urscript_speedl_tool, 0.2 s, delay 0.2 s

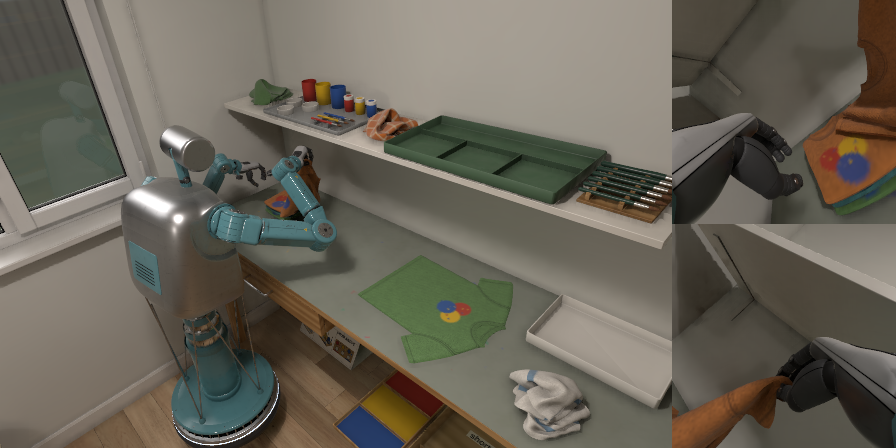R -184 752 1715, 27 71 65, 27 -70 66, 0, tips 13 46 121, 21 57 125, 3 57 124. L -429 898 1883, 23 94 26, -62 34 -70, 30, tips 15 -24 124, 21 -69 126, 4 -69 125. Base. Camera 1875, -5 52 85, 100 9 0

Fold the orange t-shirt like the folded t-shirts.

speedl(in_tool([-0.001, 0.003, 0.002, -0.03, 0.01, 0.00]), a=5) # right
rq_move(255) # right
set_thumb([0.000, 0.000, 0.000]) # right
set_index([0.000, 0.000, 0.000]) # right
set_middle([0.000, 0.000, 0.000]) # right
speedl(in_tool([0.000, 0.000, 0.000, 0.00, 0.00, 0.00]), a=5) # left
rq_move(175) # left
set_thumb([0.000, 0.000, 0.000]) # left
set_index([0.000, 0.000, 0.000]) # left
set_middle([0.000, 0.000, 0.000]) # left
set_base([-0.025, -0.165, -0.11])
